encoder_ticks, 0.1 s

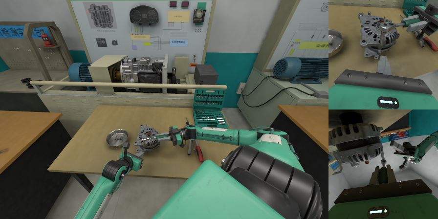R joints -8 64 -21 95 -9 49 58, 496 -359 147, 50 86 0, -86 50 1, 21. L joints 29 2 -61 93 -150 49 -4, 507 -232 98, 32 -76 -57, -92 -39 0, 0. Torso joints 681. Camera 119 -61 734, 59 -52 -62, -67 -75 0
1955,2779,1811,3133,1949,2611,2708,21,2376,2076,1357,3104,341,2605,2006,0,681

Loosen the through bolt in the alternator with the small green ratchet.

2085,2770,1727,3043,1878,2743,2780,0,2376,2077,1357,3105,342,2605,2006,0,681
